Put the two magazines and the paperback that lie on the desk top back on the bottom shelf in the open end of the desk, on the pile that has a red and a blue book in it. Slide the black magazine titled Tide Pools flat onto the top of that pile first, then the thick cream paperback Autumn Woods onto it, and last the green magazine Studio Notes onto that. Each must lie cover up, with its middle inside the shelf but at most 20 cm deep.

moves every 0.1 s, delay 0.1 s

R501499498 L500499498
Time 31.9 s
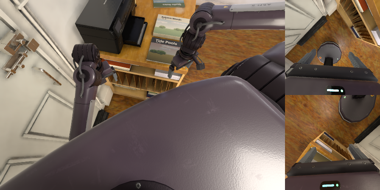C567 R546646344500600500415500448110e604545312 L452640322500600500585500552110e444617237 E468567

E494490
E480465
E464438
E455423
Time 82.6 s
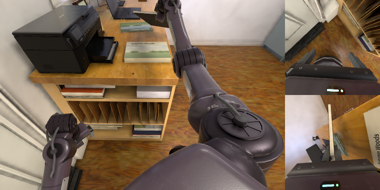C546 R524562479499549587472584453012e537563345 L428645311488598512572501569110e441623219 E456546

R463493493506488487500
R463493493506488487500
R464494493506488488500
R464495493506488488500
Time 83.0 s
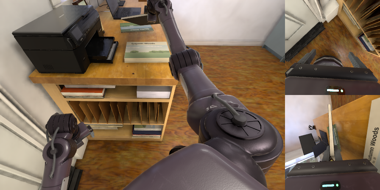C546 R508561477492546588499588453012e534563345 L428645311488598512572501569110e441623220 E456546

R463494493506488488500
R463494493506488488500
R463494492506488488500
R463495492506488487500
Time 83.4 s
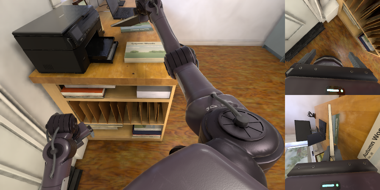C546 R491561475484545588526588459012e530561345 L428645311488598512572501569110e441623220 E456546

R465495493505488488500
R466496493505489489500
R471499494505490490500
R483507498505494495500
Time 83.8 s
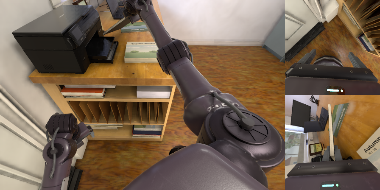C546 R476562474477547586550581469012e523555345 L429645311488598512572501569110e441623220 E456546

R496515501
R504520503
R505519502e489496498 Le500499501
R506517500e491497498 Le500499501
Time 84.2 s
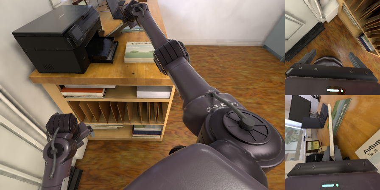C546 R476570476476544587549582472012e521556345 L429645312488598512572501569110e441623220 E456546

R511518497500500499500e495502499 Le500499501
R519511494497500497500e502504500 Le501499502
R527503492494500495500e507501501 Le501499503
R531498489493500494500e509497501
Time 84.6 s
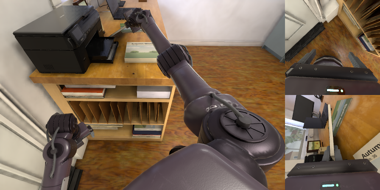C546 R481572477473542587550583476012e528561345 L429645312488598512572501569110e441623220 E456546

R531496488493501493500e507494501 Le501499502
R530496488493502493500e505491502
R526496490494503493500e501489502 Le499505503
R509489496495503494500e483472502
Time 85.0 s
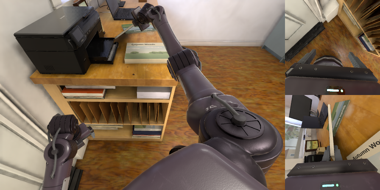C546 R491570474472547584554580473012e535563346 L428646312487598513572500569110e441623220 E456546

R491482501e465458500 Le500505503
R487470498497503497500e466457497
R493465493499503500500e480472497 Le501494500
R507471494502505507500e500498500
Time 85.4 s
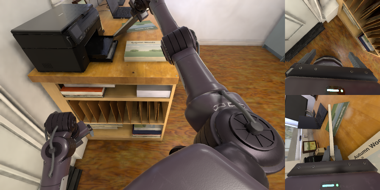C546 R489557473479554581556575464012e526545344 L429644311488598512572501569110e441623220 E456546

R520481498505508513500e511515503 Le501493500
R531498503504511514500e515525504 L501500498
R532499505503512514500e512521502 Le500493500
R531502503503512514500e510520501
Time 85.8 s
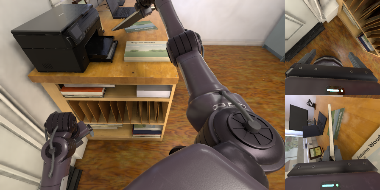C546 R499556475482550584537583458012e533552346 L428643311488598512572501569110e441622220 E456546

R532499502504513515500e510514500 Le501493500
R534502502503512515500e508514498
R533501503503512514500e505508499 Le501493500
R533504503503513514500e505507500
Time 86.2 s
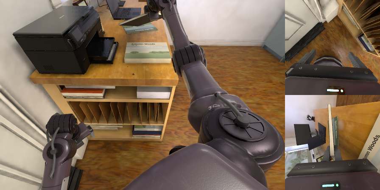C546 R516561478490547588506588454012e538560346 L428646312488598512572501569110e441622219 E456546

R533504503502513514500e504505500 Le499503503
R532500503503512514500e503502500
R533503502503512513500e502503500 Le500505504
R532500502504512514500e502498501
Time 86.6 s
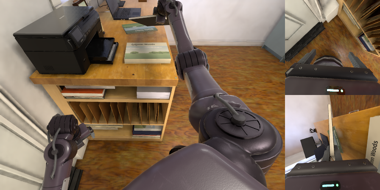C546 R530564480498546589479586454012e541563345 L428646311488598512572501569110e441622219 E456546

R533503502503512514500e501497501 Le499504503
R532500502503512514500e500491502
R530503501503512512500e499491502 Le500504503
R517498500504507508500e498492502
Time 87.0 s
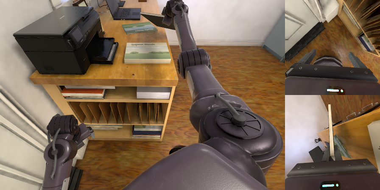C546 R542567482505547588457580459012e542561345 L428647312487598512572501569110e441623219 E456546

Re498498501 L500500498e499506504
Le499506505
hold
R500495498504500499500
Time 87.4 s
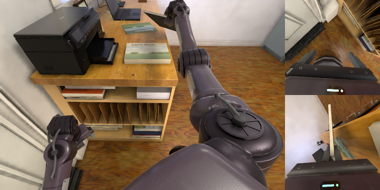C546 R544567482505548588455579460012e542561345 L428646311488598512572501569110e441623219 E456546

R500492498
hold
hold
hold
hold
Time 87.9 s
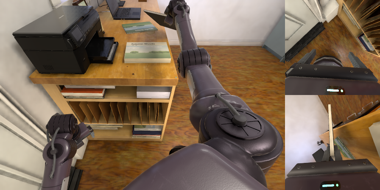C546 R544566482506547588455580460012e542562345 L428646311488598512572501569110e441623219 E456546

L500499498
R500494498
hold
hold
hold
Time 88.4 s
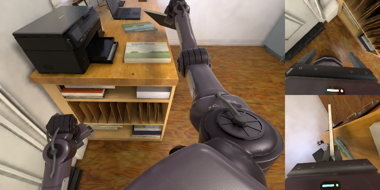C546 R544566482506547588455580460012e542561345 L428646311488598512572501569110e441623219 E456546

R497506499503500501500
R494516500
R492521501
R492518500
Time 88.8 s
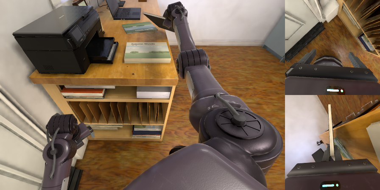C546 R542573483505547588454580460012e541563345 L428646311488598512572501569110e441623219 E456546

R491517498503500501500
R489515496501499501500
R486507492498499502500
R483498487494498503500
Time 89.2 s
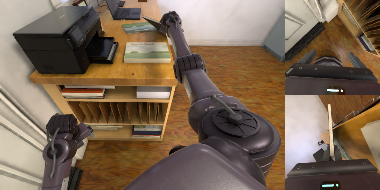C546 R538578484508543590452581465012e539569344 L428646312487598512572501569110e441623220 E456546

R482494484492497503500
R483495482493497502500
R484498481494497502500
R488497483
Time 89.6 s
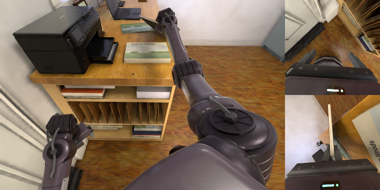C546 R531576478507547588450578462012e539575343 L428646312488598512572501569110e441623220 E456546

R498492492
R509485502
R514479506
R513475505
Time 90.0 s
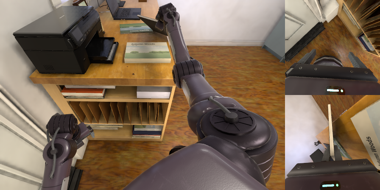C546 R532571478503553585450575456012e539568344 L428646312488598512572501569110e441623220 E456546

R510468502
R506464500
R503474498
R501488498504500501500
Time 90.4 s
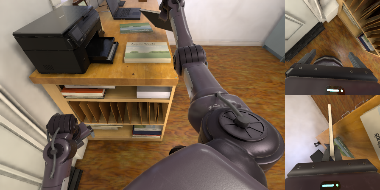C546 R535561479504553585450574456012e538559346 L428646312488598512573501569110e441623220 E456546

hold
hold
R485495496505495495500
R471494495506490489500
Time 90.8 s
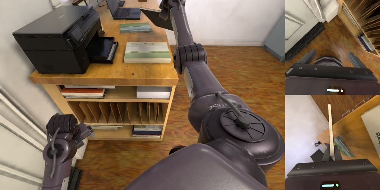C546 R533561479503552585453576455012e538560345 L428646311487598512572501569110e441623219 E456546

R464495495506487487500
R466495494506487488500
R466496494506488488500
R467495495507488487500
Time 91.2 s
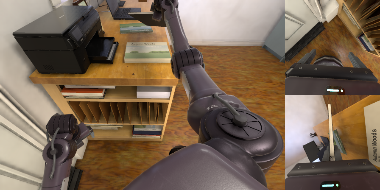C546 R518561478496549587479585451012e536563345 L428646311488598512572501569110e441623219 E456546

R466494494507488488500
R466495494506488488500
R466496494506488488500
R467495494506488488500
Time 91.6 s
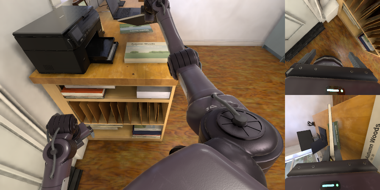C546 R503561476489547588506588454012e533563345 L428646311488598512572501569110e441623219 E456546

R467495494506488488500
R466495493506488489500
R466496493506488489500
R467496494506488488500
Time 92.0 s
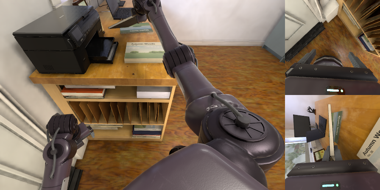C546 R488561475481546587532586461012e528560345 L429646311488598512572501569110e441623219 E456546

R468496494506488489500
R471498494506489490500
R481506497505493494500
R493515501
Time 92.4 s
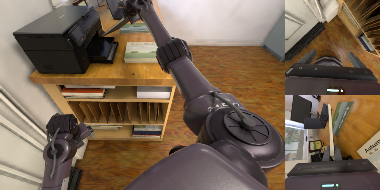C546 R476564474475546585551581471012e523555345 L429646311488598512572501569110e441623220 E456546

R501520503503500500500
R505520502
R507517501
R510518499
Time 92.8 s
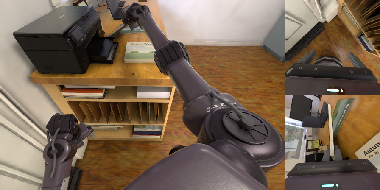C546 R477572477473541587550583476012e523559345 L429646312488598512572501569110e441623220 E456546

R514510493496503499500
R516499488492506497500
R517491486490508495500
R516489486489509494500
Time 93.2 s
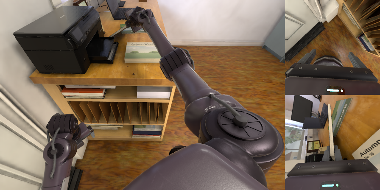C546 R482570474478546586548582469012e528563345 L429646312488598512572501569110e441623220 E456546

R516489486489510494500 L500499499
R516490486490510495500
R518490485490511495500
R516490486491511495500
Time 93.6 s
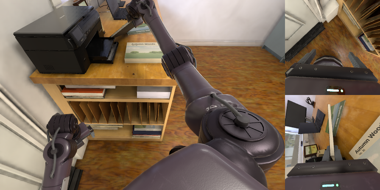C546 R487564469489554583546577456012e529561346 L429646312488598512573501569110e441623220 E456546

R501486493493508495500
R486480498
R487471494497502499500
R498466489499502502500
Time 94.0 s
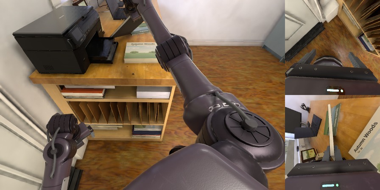C546 R485558468496560580547572448012e522550344 L429646312488598512572501569110e441623219 E456546

R516473495504505508500 L501498498
R530488503507508512500
R540503509506510514500
R540505510506511515500
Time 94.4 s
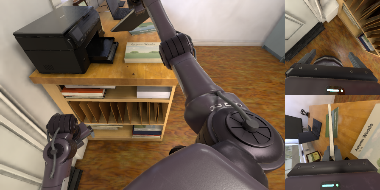C546 R498555470496557582526580446012e528554345 L429646311487598512572501569110e441623219 E456546

R540504509506512514500
R540503508505511514500
R541503508505511514500
R542505508505511514500
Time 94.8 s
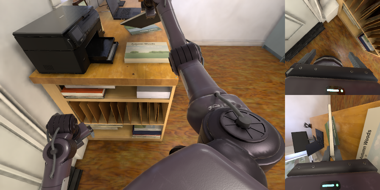C546 R514558474499553584502584447012e536560346 L428646311488598512572501569110e441623219 E456546

R542505508505511514500
R541505508506511514500
R541505508506512514500
R541505508505512514500
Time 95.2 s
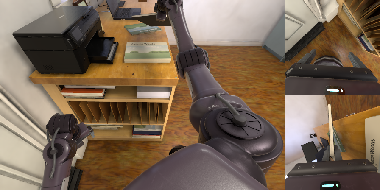C546 R532562478503550587475584453012e542562345 L428646311488598512572501569110e441623219 E456546

R541504508505511515500
R538504507506510513500
R524501503505506508500
hold
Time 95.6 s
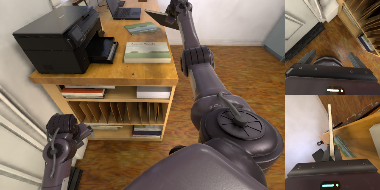C546 R548566482507547588453579461012e544560345 L428646311487598512572501569110e441623219 E456546

R497494497503500500500
hold
hold
R501507500
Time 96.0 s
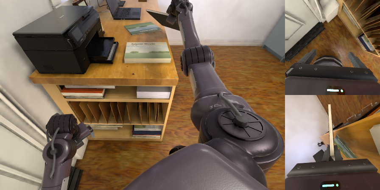C546 R547565482507548588453579460012e544560345 L428646311488598512572501569110e441623219 E456546

R502518502
R500523501503500500500
R496519500
R492517499
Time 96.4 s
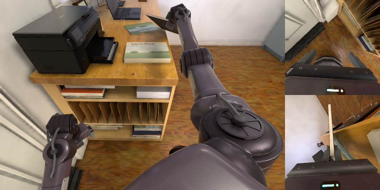C546 R547575484507546588453580462012e543562345 L428646311488598512572501569110e441623219 E456546

R489516496
R486507490498499501500
R482497484494498503500
R481492480492497504500
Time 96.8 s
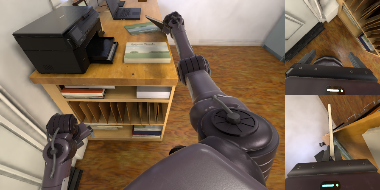C546 R541577481509545589451579465012e543570344 L428646312488598512572501569110e441623220 E456546

R482492480492497504500
R483493480493498503500
R483495480494498503500
R484498479
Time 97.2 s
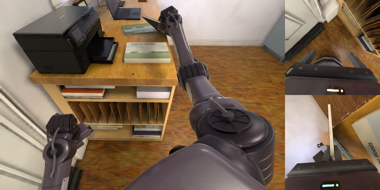C546 R534574475508549587447576462012e544576342 L428646312488598512572501569110e441623220 E456546

R486498481
R498493491
R510485503
R514479507
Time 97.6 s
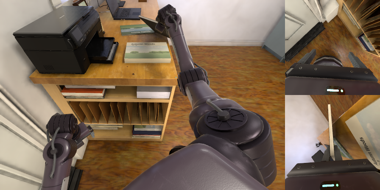C546 R533572472505552585448574458012e544576342 L428646312488598512572501569110e441623220 E456546

R513475506
R510468503
R506464500504501500500 L500499498
R502474498
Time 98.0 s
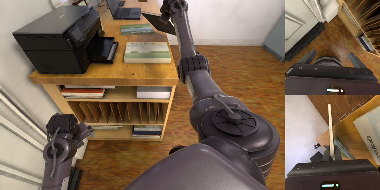C546 R537562474506556583448572455012e542565344 L428646312488598512573501569110e441623219 E456546

R501487498
R500495499
hold
R497495498504499500500
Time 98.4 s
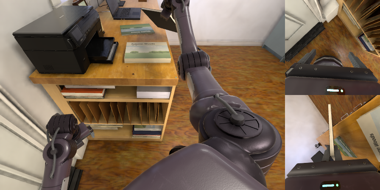C546 R537560474506555583448573455012e542564345 L428646311488598512572501569110e441623219 E456546

R485495498505494495500
R472495498506490490500
R465496498507488487500
R466496497506487487500
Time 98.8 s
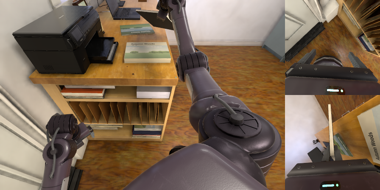C546 R527560474502551586464580452012e541566344 L428646311488598512572501569110e441623219 E456546

R467497497506487488500
R467495498507488488500
R466496498507488487500
R466496497506488488500
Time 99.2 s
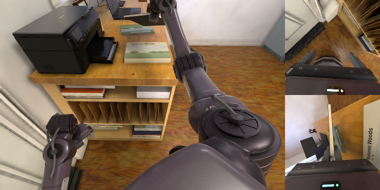C546 R512560474495548588491587452012e538566345 L428646311488598512572501569110e441623219 E456546

R466496497506487488500
R466496497506487488500
R467496497506488488500
R467496497506488488500
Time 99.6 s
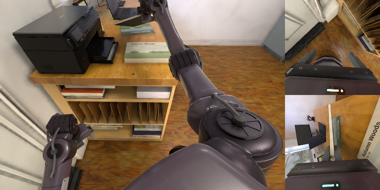C546 R495560474485546587521588457012e534562345 L428646311488598512572501569110e441623219 E456546

R466495497506488488500
R466496497506488489500
R467497496507488489500
R470499497506489490500
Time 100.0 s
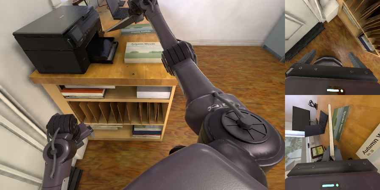C546 R482561474478546586543584466012e527557345 L429646311488598512572501569110e441623219 E456546

R481506499505493494500
R492514501504497498500
R501521502
R504520502
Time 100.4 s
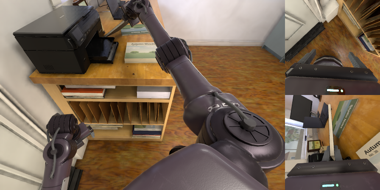C546 R477568475476546585551581471012e523555345 L429646311488598512572501569110e441623219 E456546

R506518501
R511519500501500500500
R518512496498499497500
R525504493495500495500
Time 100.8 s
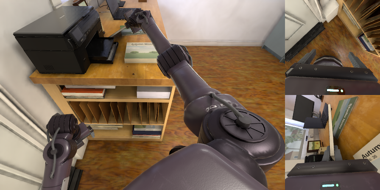C546 R481574477472540587549584478012e528562345 L429646312488598512572501569110e441623220 E456546

R529499492494501494500
R530497492494502493500
R529497493494502493500
R528496494494502493500
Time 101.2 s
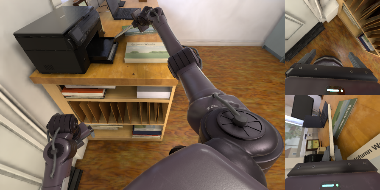C546 R492571475469544584554581478012e536563346 L429646312488598512573501569110e441623220 E456546

R528496494494502493500
R529495494494502492500
R529495494494503492500
R526494495494503493500
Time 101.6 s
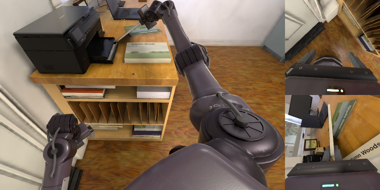C546 R502567474469548582559577476012e541559346 L428646312488598512572501569110e441623220 E456546

R507490500
R487483503e459454499
R479474499e461458497 Le500502503
R486466493499502499500e479477498
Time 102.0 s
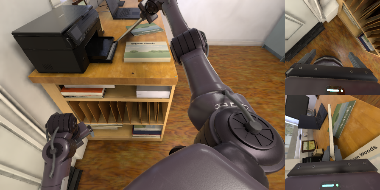C546 R499560475475554580562572470012e531543345 L428644312488599512572501569110e441623220 E456546

R499469494501503506500e494502500 Le500495500
R513480498504507510500e505522504
R523492502504510512500e509526504 Le501495501
R525500503503512513500e509526503
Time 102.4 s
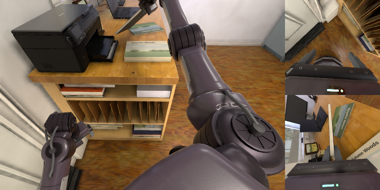C546 R503553475478554581551578463012e533548346 L429643311488598512572501569110e441623220 E456546

R526499502504512514500e508520501 Le501493500
R526502501503512514500e507520500
R527500502503512514500e505512500 Le500493500
R527502502503513514500e504513499
